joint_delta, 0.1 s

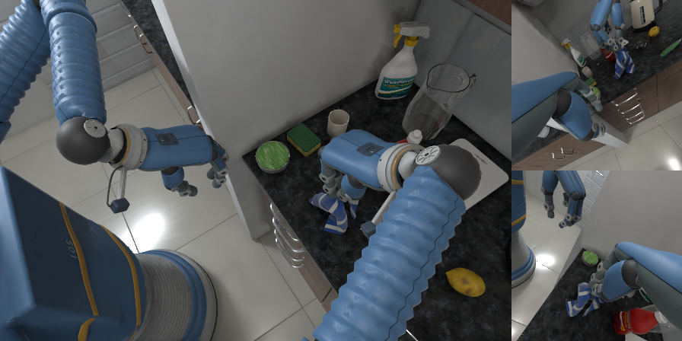R joints 113 35 69 60 -36 -78 -71, 761 -251 173, 1 0 -100, 0 100 0, 0, tips 27 66 198, 42 81 200, 13 81 199, -19 69 90. L joints 114 18 91 122 78 94 -76, 499 -46 162, -1 0 -100, -100 0 1, 36, tips 26 -43 198, 42 -105 200, 11 -106 199, -18 -65 107. Torso joints 134. Camera 488 -458 865, 17 46 -87, 85 -52 -10

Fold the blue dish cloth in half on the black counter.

R501497498497499495501500t503534485i495483492m497485492r500500500 L500499500499500500500499t500500500m500500501r500500500
